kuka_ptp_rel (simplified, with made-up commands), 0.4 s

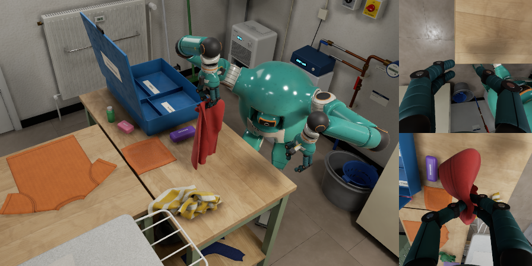R joints 164 63 -93 76 125 -112 -21, 497 -172 1124, 1 -1 -100, 31 95 0, 0, tips 0 -6 141, 12 10 145, -12 10 145. L joints 117 76 -52 102 -65 107 -57, 477 205 961, -9 -16 -98, -46 -87 18, 39, tips 0 28 146, 12 -28 147, -12 -28 147. Torso joints 306. Base. Camera 1546 273 1925, -70 -31 -64, -44 90 4

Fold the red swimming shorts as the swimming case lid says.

R: PTP_REL {A1 2.02, A2 0.22, A3 -3.36, A4 0.21, A5 0.51, A6 2.35, A7 14.91}
L: PTP_REL {A1 0.11, A2 -0.01, A3 0.03, A4 -0.07, A5 0.03, A6 0.09, A7 0.01}
L: GRIP(38.5)
